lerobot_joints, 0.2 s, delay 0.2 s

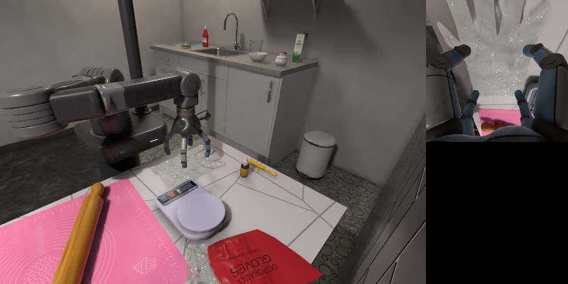R joints 49 85 97 137 99 -91 -45, 308 141 56, 0 0 -100, 68 -73 0, 122, tips 0 -69 147, 69 0 147, 0 69 147, -69 0 146. Camera 830 -249 482, -61 61 -51, 69 72 2
{"j1.pos": 49.3, "j2.pos": 84.8, "j3.pos": 96.7, "j4.pos": 136.9, "j5.pos": 98.7, "j6.pos": -90.7, "j7.pos": -45.1, "grip.pos": 81, "thumb_x.pos": 0.0, "thumb_y.pos": -68.7, "thumb_z.pos": 146.9, "index_x.pos": 68.7, "index_y.pos": -0.2, "index_z.pos": 147.0, "middle_x.pos": 0.1, "middle_y.pos": 68.8, "middle_z.pos": 146.7, "ring_x.pos": -68.9, "ring_y.pos": 0.1, "ring_z.pos": 146.4}

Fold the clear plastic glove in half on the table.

{"j1.pos": 49.0, "j2.pos": 86.6, "j3.pos": 90.9, "j4.pos": 137.1, "j5.pos": 93.2, "j6.pos": -88.0, "j7.pos": -45.5, "grip.pos": 81, "thumb_x.pos": 0.0, "thumb_y.pos": -68.9, "thumb_z.pos": 146.8, "index_x.pos": 69.1, "index_y.pos": -0.2, "index_z.pos": 147.0, "middle_x.pos": 0.1, "middle_y.pos": 68.7, "middle_z.pos": 146.6, "ring_x.pos": -69.0, "ring_y.pos": 0.1, "ring_z.pos": 146.3}
